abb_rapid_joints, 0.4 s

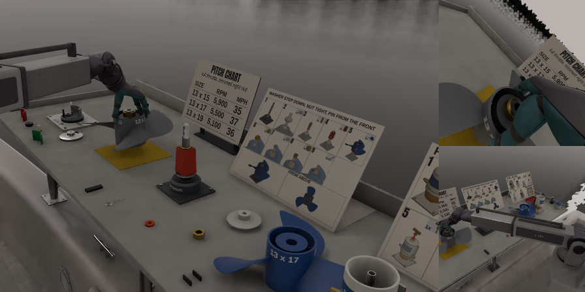R joints -10 87 226 -13 -52 22, 857 121 954, 0 0 -100, 99 -13 0, 93, tips 17 -9 123, 21 106 118, 4 101 123, -13 95 120, -28 93 103. Torso joints 694. Base. Camera -207 -883 1470, 79 48 -39, 53 -85 4
MoveAbsJ [-9.7,86.9,225.6,-12.9,-52.0,22.0], vmax, fine, tool0;
g_MoveTo 93.1;
Set_thumb [17.0,-8.7,122.6];
Set_index [21.4,105.5,118.3];
Set_middle [4.0,100.9,122.8];
Set_ring [-13.3,94.8,120.3];
Set_little [-28.2,92.9,102.8];
Set_torso [693.7];
Set_base [0.0,0.0,0.0];

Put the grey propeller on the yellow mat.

MoveAbsJ [-9.7,84.5,227.9,-13.4,-49.6,22.7], vmax, fine, tool0;
g_MoveTo 80.7;
Set_thumb [19.0,52.3,113.5];
Set_index [20.3,67.5,122.9];
Set_middle [3.8,78.3,122.6];
Set_ring [-12.4,90.0,120.9];
Set_little [-28.1,93.1,102.8];
Set_base [0.1,0.1,0.0];
